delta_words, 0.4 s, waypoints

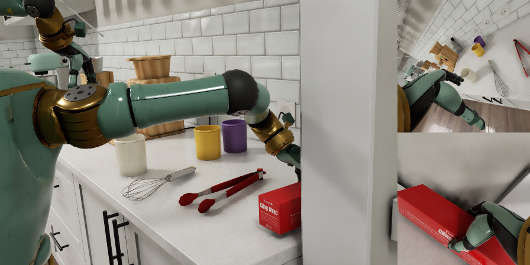R 223 329 777, 28 94 18, 55 0 -84, 54, tips 13 6 105, 17 73 105, 3 73 105. L -258 95 866, 0 100 0, -20 0 -98, 81, tips 13 10 103, 18 -89 104, 3 -89 105. Camera 385, -2 23 97, 100 7 0

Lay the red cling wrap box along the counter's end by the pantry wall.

R right 7 down 14 away 3 tipaway 0 close 15t501523497i500485498m500492499 L left 1 near 1
